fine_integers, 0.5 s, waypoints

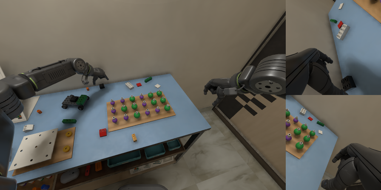R 432 -271 198, 0 -1 -100, 98 17 -1, 30, tips 13 10 105, 12 69 105, 5 36 63, -8 34 55, -18 33 50. L 690 268 77, 27 20 -94, -57 82 1, 53, tips 13 5 104, 13 -84 106, 5 -37 62, -8 -34 56, -18 -33 50. Base. Head 0 46. Camera 134 0 521, 70 0 -72, 0 -100 0
43225,-27105,19781,20193,24052,-129,3006,1253,996,10455,1243,6879,10533,511,3644,6269,-809,3374,5504,-1810,3276,5028,68958,26804,7711,-8407,26840,1583,5252,1267,491,10412,1302,-8385,10555,518,-3658,6231,-847,-3401,5551,-1801,-3315,5012,0,0,0,-9,7990

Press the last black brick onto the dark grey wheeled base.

43216,-27173,19765,20194,24052,-127,3022,1217,982,10448,1238,6892,10533,522,3624,6288,-812,3375,5453,-1894,3276,4982,70293,28074,5782,-6565,26529,1506,3509,1268,-878,10426,1303,-7301,10476,520,-3666,6165,-850,-3398,5574,-1780,-3316,5025,-5,-2,-3,-16,7993
